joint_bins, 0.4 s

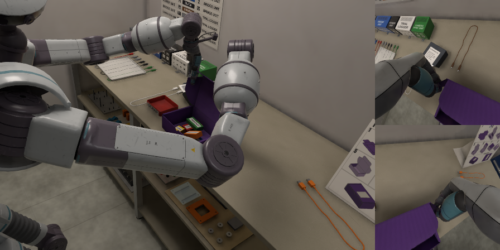R joints 91 29 -54 85 57 -113 94, 802 -138 1041, -27 36 -89, 54 -71 -45, 0, tips 22 48 153, 29 66 154, 5 67 153. L joints 92 29 -55 83 57 -111 91, 812 139 1041, -29 -35 -89, -57 -69 45, 0, tips 20 -46 153, 28 -64 155, 6 -67 154. Torso joints 479. Base. Camera 11 -875 1697, 50 65 -57, 81 -58 6

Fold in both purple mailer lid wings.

115 131 145 136 144 127 184 0 128 128 128 128 126 128 128 129 129 113 129 149 135 141 124 183 0 129 127 128 128 128 127 128 128 128 128 128 128 128
